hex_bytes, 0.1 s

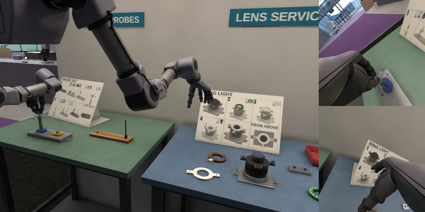R 189 279 1034, 0 100 7, 71 -5 70, 96, tips 15 -12 123, 26 105 124, 5 106 125, -16 106 122, -40 102 103. L -665 377 1158, 5 100 -2, 93 -5 -36, 8, tips 15 -33 124, 21 -55 125, 5 -57 125, -12 -43 56, -28 -40 51. Base. Camera 1399, 1 28 96, 100 -2 0

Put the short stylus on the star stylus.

80080080080080080000080080080080080080080080080080080080080080080080880480A800800800FFF800800800800800800800800800800800800800800800800800800
